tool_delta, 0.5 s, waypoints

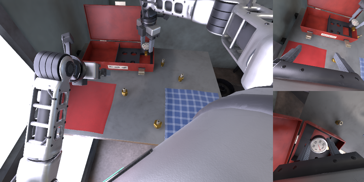R 51 417 566, 1 100 0, 59 0 -81, 53. L -165 366 344, 6 77 64, 100 0 -8, 110. Base. Head -33 55. Camera 502, 0 82 57, 100 0 0

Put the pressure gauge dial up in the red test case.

R497496535500499500494 B500500500
